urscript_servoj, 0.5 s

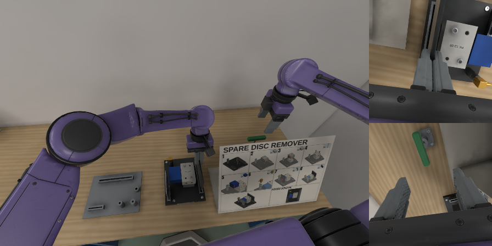R joints 168 83 18 113 -44 -113 -13, 423 -413 261, 1 1 -100, -97 25 -1, 68. L joints 106 -19 56 66 -19 -84 83, 396 -148 131, -25 3 -97, 13 99 0, 5. Torso joints 843. Base. Camera 126 -19 706, 63 -16 -76, -24 -97 0
servoj([2.9376, 1.4464, 0.3188, 1.9772, -0.7607, -1.9706, -0.2245]) # right
rq_move(72) # right
servoj([1.8559, -0.3287, 0.9846, 1.1533, -0.3289, -1.4589, 1.4552]) # left
rq_move(240) # left
set_torso([0.843])
set_base([0.000, 0.000, 0.0000])

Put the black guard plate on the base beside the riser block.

servoj([2.9407, 1.4464, 0.3191, 1.9765, -0.7569, -1.9754, -0.2226]) # right
servoj([1.8217, -0.3240, 0.9993, 1.1452, -0.3693, -1.4627, 1.4685]) # left
rq_move(254) # left
set_torso([0.842])
set_base([0.000, 0.000, -0.0006])
